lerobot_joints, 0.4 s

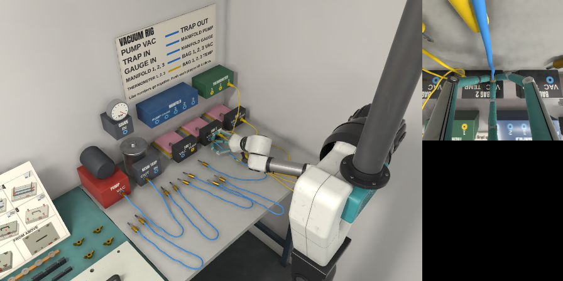R joints 5 30 -20 81 -12 -22 -12, 693 -393 33, 88 -6 -46, 29 85 44, 9, tips 0 -12 196, 11 5 198, -8 5 196. Torso joints 533. Base. Camera -149 555 1101, 51 -57 -64, -74 -67 0
{"j1.pos": 5.3, "j2.pos": 30.0, "j3.pos": -19.6, "j4.pos": 81.1, "j5.pos": -11.6, "j6.pos": -21.6, "j7.pos": -12.1, "grip.pos": 5, "thumb_x.pos": 0.0, "thumb_y.pos": -12.0, "thumb_z.pos": 196.5, "index_x.pos": 10.8, "index_y.pos": 5.2, "index_z.pos": 197.6, "middle_x.pos": -7.9, "middle_y.pos": 5.2, "middle_z.pos": 196.3, "t1.pos": 532.9, "forward.pos": 0.0, "left.pos": 0.0, "turn_left.pos": 0.0}

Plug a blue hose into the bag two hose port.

{"j1.pos": 8.1, "j2.pos": 29.8, "j3.pos": -20.9, "j4.pos": 78.0, "j5.pos": -10.5, "j6.pos": -21.1, "j7.pos": -12.6, "grip.pos": 17, "thumb_x.pos": 0.0, "thumb_y.pos": 10.6, "thumb_z.pos": 186.9, "index_x.pos": -22.2, "index_y.pos": -12.8, "index_z.pos": 180.6, "middle_x.pos": 22.8, "middle_y.pos": -12.7, "middle_z.pos": 180.2, "t1.pos": 532.8, "forward.pos": 0.1, "left.pos": 0.0, "turn_left.pos": 0.0}
